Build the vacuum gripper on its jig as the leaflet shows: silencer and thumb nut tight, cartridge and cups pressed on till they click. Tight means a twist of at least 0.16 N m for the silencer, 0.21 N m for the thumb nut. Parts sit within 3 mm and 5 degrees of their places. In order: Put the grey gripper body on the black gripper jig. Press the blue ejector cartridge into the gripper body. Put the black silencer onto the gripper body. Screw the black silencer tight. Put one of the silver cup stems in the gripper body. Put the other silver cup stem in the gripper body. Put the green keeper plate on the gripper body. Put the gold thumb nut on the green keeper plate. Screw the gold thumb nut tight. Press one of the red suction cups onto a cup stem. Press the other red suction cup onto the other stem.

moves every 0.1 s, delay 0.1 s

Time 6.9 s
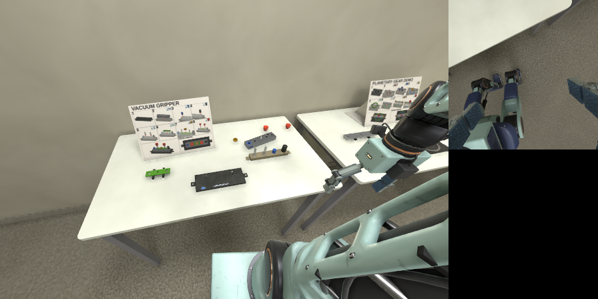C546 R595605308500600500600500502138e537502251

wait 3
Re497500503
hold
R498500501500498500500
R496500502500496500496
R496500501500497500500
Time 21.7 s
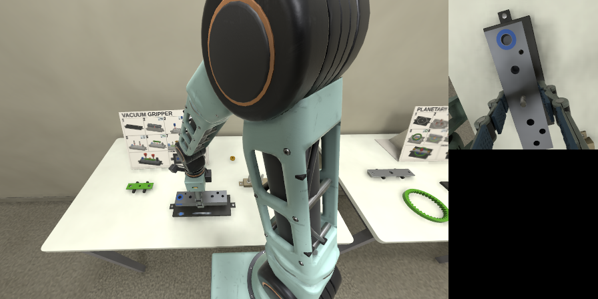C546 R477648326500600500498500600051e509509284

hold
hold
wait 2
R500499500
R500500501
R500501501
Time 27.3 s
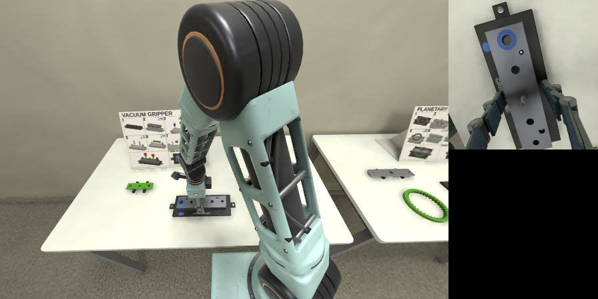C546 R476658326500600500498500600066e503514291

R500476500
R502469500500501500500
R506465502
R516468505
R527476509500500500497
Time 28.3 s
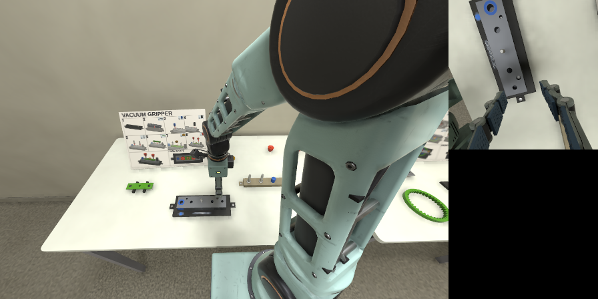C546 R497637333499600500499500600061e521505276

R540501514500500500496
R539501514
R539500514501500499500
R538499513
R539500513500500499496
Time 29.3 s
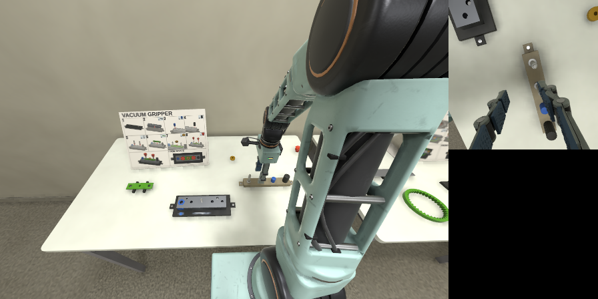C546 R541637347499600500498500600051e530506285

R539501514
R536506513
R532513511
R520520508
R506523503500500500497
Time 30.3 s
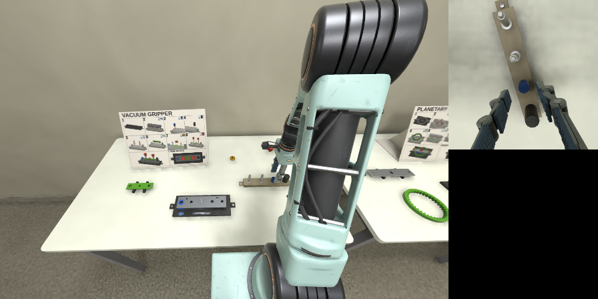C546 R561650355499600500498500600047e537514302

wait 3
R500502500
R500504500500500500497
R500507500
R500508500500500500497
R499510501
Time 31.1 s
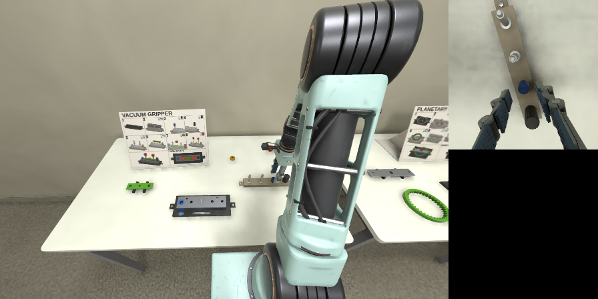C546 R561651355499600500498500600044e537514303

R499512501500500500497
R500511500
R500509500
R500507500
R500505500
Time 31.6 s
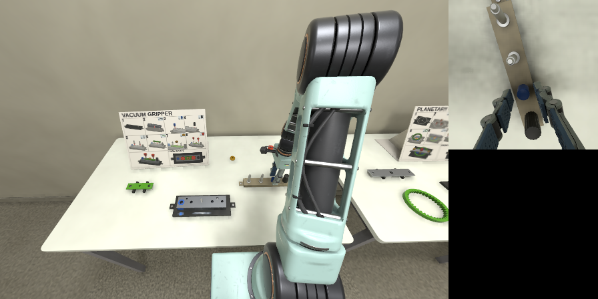C546 R560657355499600500498500600039e538517307

hold
hold
R500500500
hold
R500500500500500500461
hold
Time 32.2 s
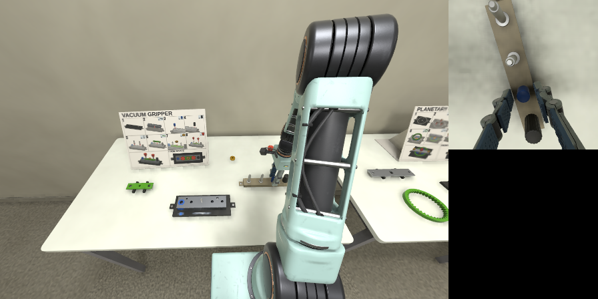C546 R560658355499600500498500600038e538518308

hold
hold
hold
hold
hold
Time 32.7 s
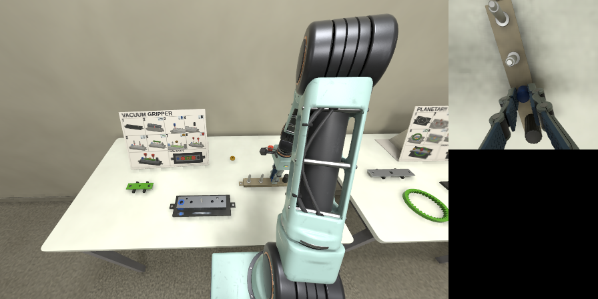C546 R560658355499600500498500600019e538518308

hold
R500494499
R500487499
R500479499
R500473500
R499466501e491488479
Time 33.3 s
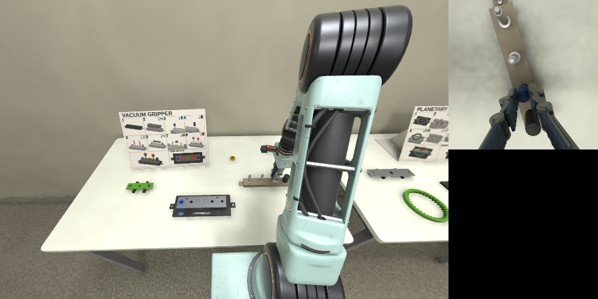C546 R560653354500600500498500600019e537515304

R496463500e490487476
R485466497499500499500e492487474
R475474493e492489474
R466486490e490492479
R461496489
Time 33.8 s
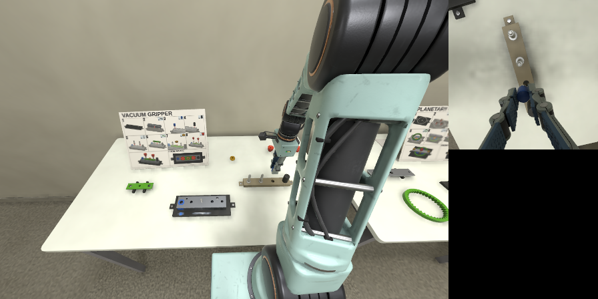C546 R554635353501600500498500600019e533508290

R460501489
R460501489
R459500489
R457500489
R458501489
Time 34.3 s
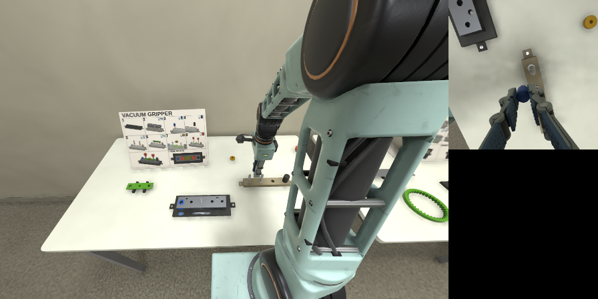C546 R532634347501600500498500600019e528505282

R459501489
R460501488
R460500488
R460500488
R459500488
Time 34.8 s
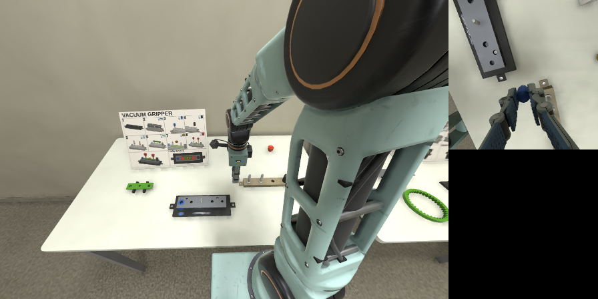C546 R512635342501600500498500600019e524505279

R458500488
R459500488
R460500488
R460499488
R459499488
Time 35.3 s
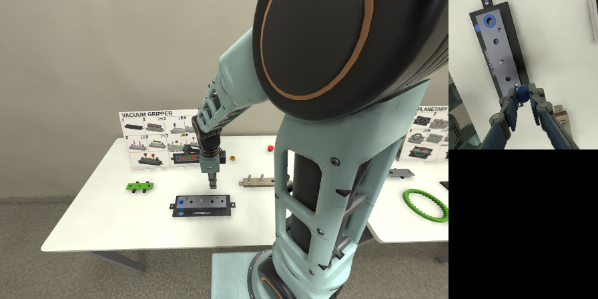C546 R487635335501600500498500600019e518505278

R459500488
R460500488
R460501489
R461504490e480506502
R464509490
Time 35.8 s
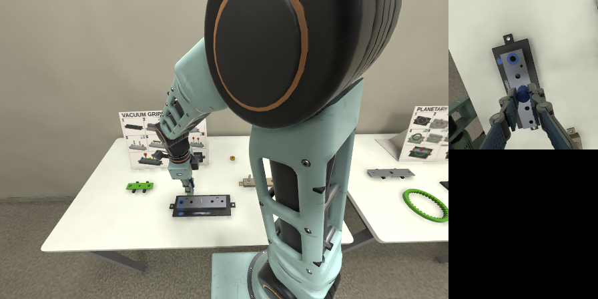C546 R465635328501600500498500600019e510508280

R477517493
R491523497
R498522500
R500516500
R500508500
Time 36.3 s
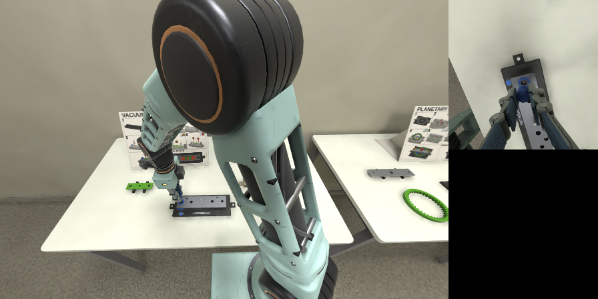C546 R454644325501600500498500600019e500512284

R500502500
hold
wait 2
R500502501
R500503502501500500500
R500503502
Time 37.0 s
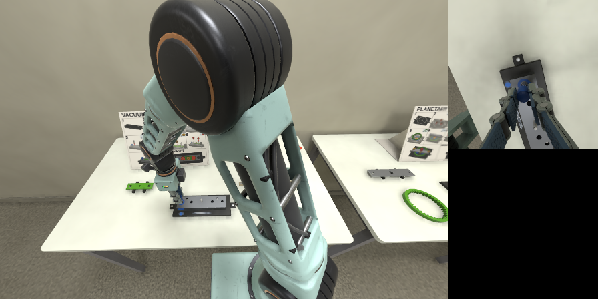C546 R454646325500600500498500600019e499513285

R500503501
R500504501
R500504500
R500503500
R500502500
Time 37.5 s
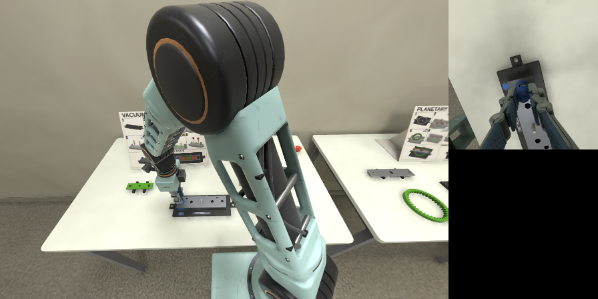C546 R454648326500600501498499600019e498514286

R500502501
R500503500
R500503500
R500504500
R500505500
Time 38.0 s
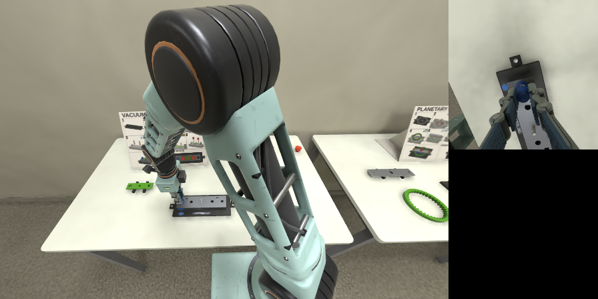C546 R454649326500600501498499600019e497514287

R500500500
hold
hold
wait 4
R499501500
R499501499
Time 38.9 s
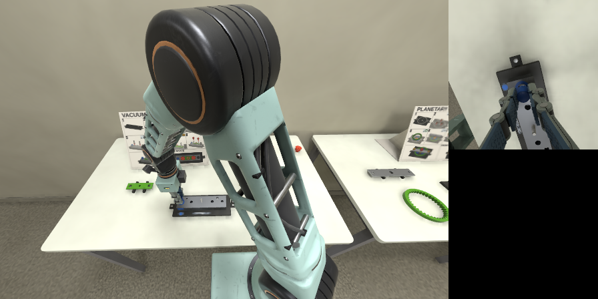C546 R454649326500600501498499600019e498514287

hold
hold
R500501500
R500501500
R500502500
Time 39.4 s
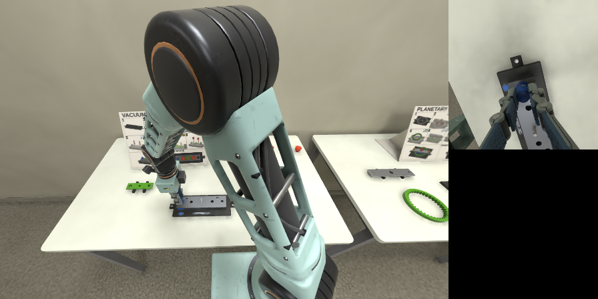C546 R454650326500600501498499600019e497514287

hold
R500501500
R500501500
hold
R500501500
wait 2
R500501500
R500504500
R500506500
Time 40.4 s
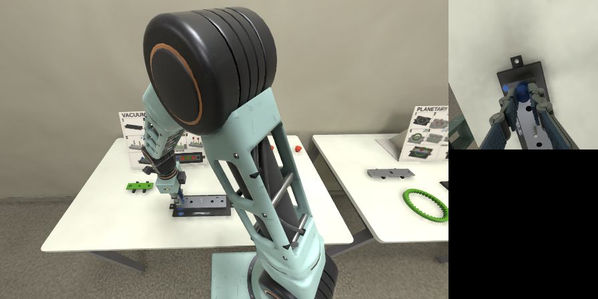C546 R454650326500600501498499600019e497515287

R500507500
R500506500
R500506500
R500507500
R500508500
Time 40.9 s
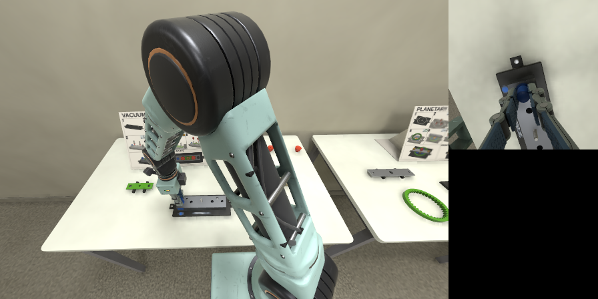C546 R454652326500600501498499600019e496515288

R500508500
R500507500
R500507500
R500508500
R500509500
R500510500
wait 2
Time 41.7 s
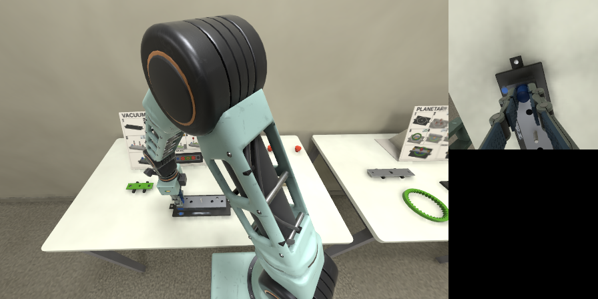C546 R453653326500600501498499600019e495516289

hold
hold
R500509500
R500507500
R500506500
R500504499
R500503500
R500502500
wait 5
R500501500
R501499500
hold
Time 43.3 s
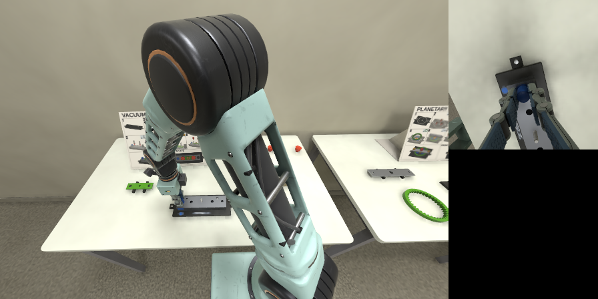C546 R454653326500600501498499600019e496516288

hold
hold
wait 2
R500499500500500500522
hold
hold
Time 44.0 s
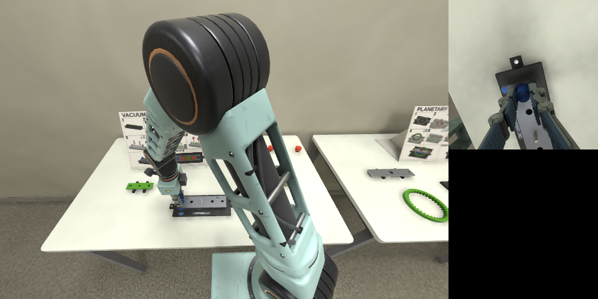C546 R454653326500600501498499600022e496516288

hold
hold
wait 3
R500495500
R500488500500500500504
R500480500
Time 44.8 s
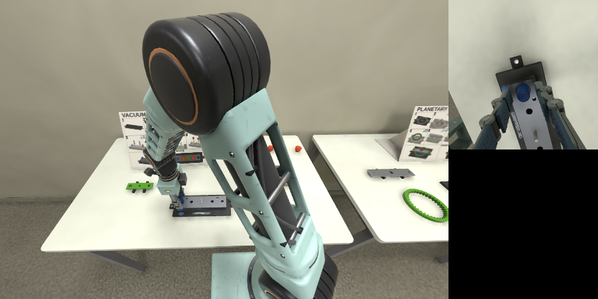C546 R454653326500600501498499600041e496515288

R502476500499500500506
R512475503
R523478506
R533486508
R539495510
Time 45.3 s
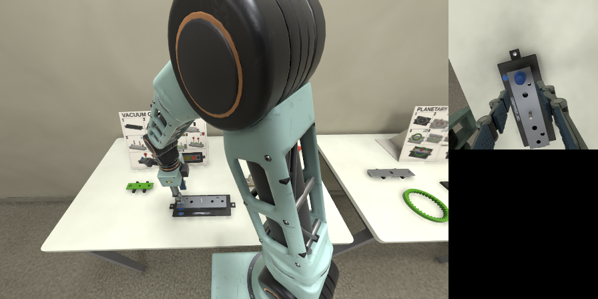C546 R459640327500600500498500600048e505510283

R540499511
R541500510
R540500510
R539501510
R538501510
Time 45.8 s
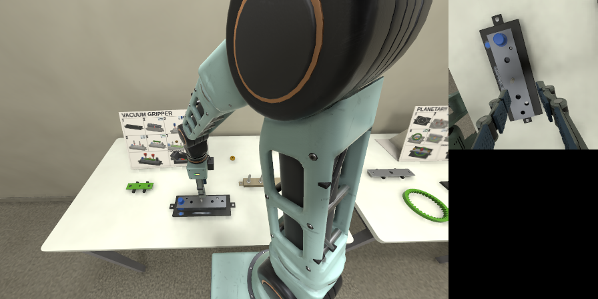C546 R479639332499600500498500600048e515507281

R538500510
R538500510
R539500510
R538500509
R539499510
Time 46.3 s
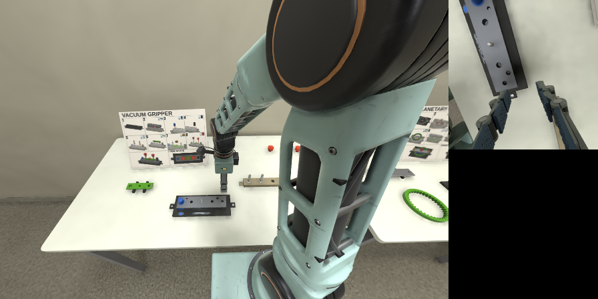C546 R502639337499600500498500600048e522505280

R539500509
R539501508
R540501509
R540500510
R540500509
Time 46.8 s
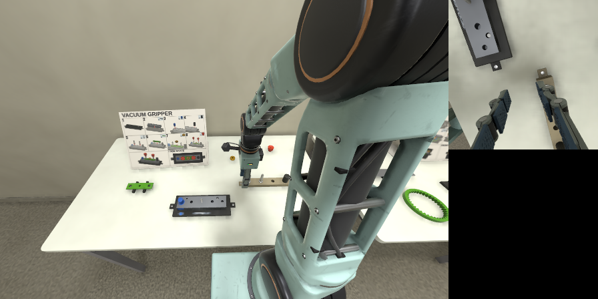C546 R523639342499600500498500600048e527505282

R539500509
R539500509e505503509
R539500510
R539500509
R541499510
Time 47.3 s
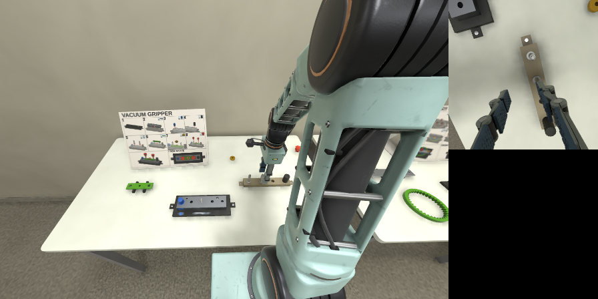C546 R545639347499600500498500600048e532507287

R540499510
R539500510
R538501510
R536502509
R526510506
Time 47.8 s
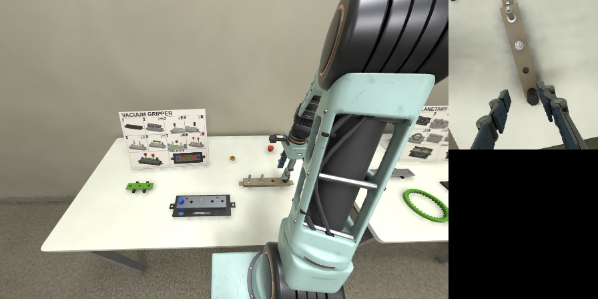C546 R567639353499600500498500600048e539510294

R514517504
R506518503
R502514501
hold
R499501500
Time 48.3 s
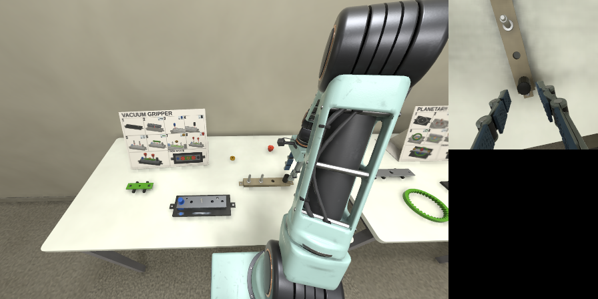C546 R576645355500600499498501600048e543514302

hold
hold
R500503501
R500505501
R500508501
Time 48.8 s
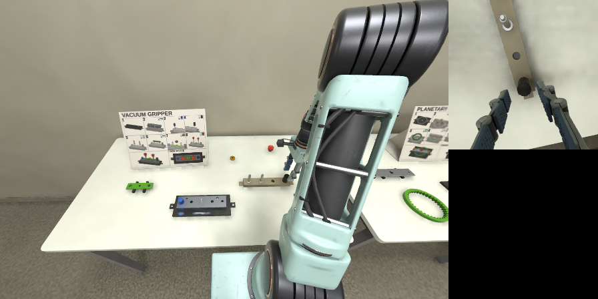C546 R575647355500600500498500600048e543514302

R500509501500500500497
R500512501
R501513501500500500495
R501513500
R501511501
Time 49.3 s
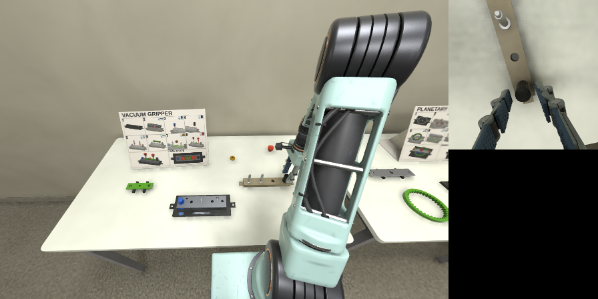C546 R575652355500600500498500600044e544517306

R500508501
R500505501e498502504
R500502500e497501502
R500501500
hold
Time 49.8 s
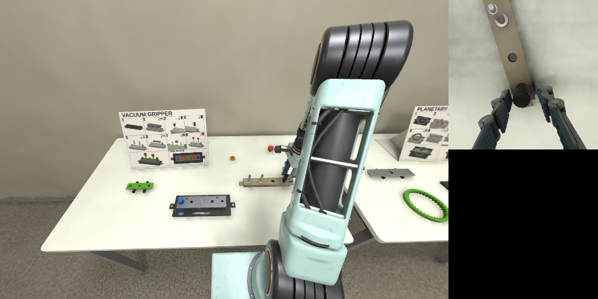C546 R576656356500600500498500600043e545519309

R500500500
R500500500500500500460
R500500500501500500460
R500500500500500500460
hold
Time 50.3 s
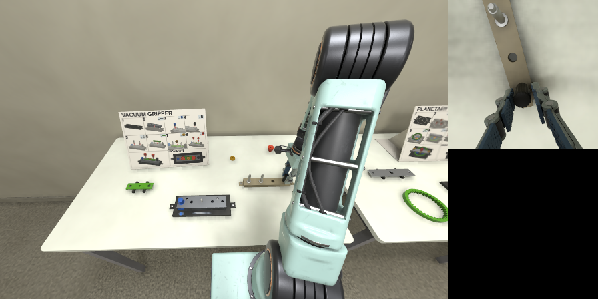C546 R576657355500600500498500600026e545519309

hold
hold
hold
hold
R500494500
R500486500
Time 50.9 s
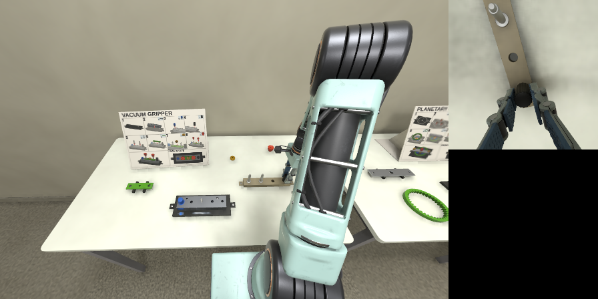C546 R576656356500600499498501600025e545519309

R500478499501500500500
R499473498
R491472495
R481472492
R470483488
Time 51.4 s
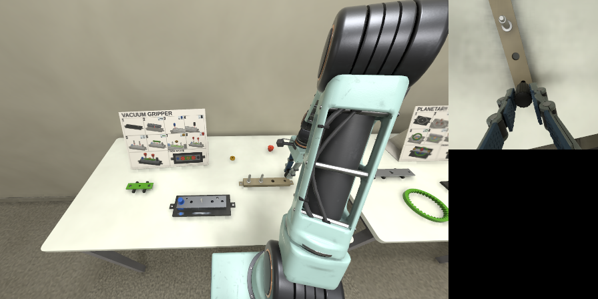C546 R574645355500600501498499600025e542513300

R463493485
R459498484
R459498484
R460497485
R460497485
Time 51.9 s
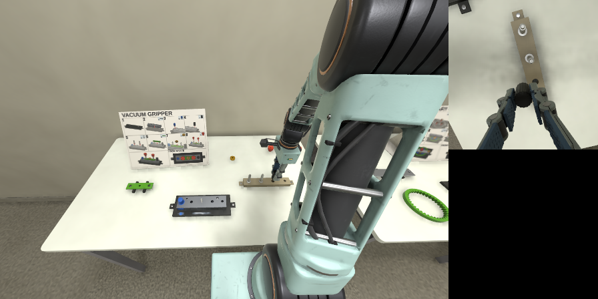C546 R555639347501600501498499600025e534507288

R460497485
R460498485
R459499485
R459499484
R459499484
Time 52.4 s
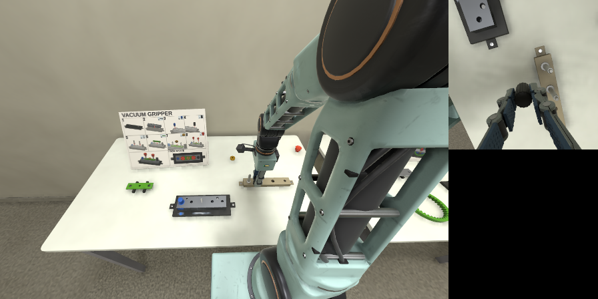C546 R532638339501600501498499600025e530504278

R460500484
R460499484
R460498485
R460499484
R462502484
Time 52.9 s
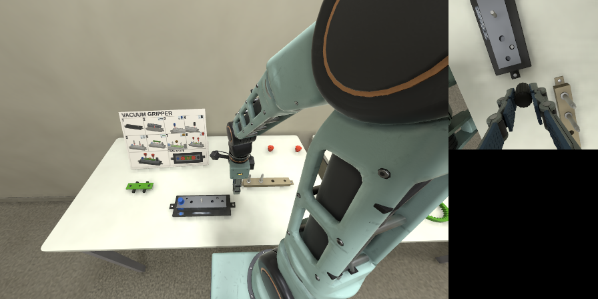C546 R510637330501600501498499600025e527503273

R473511489
R487519495
R496520499
R499515501
R500508500
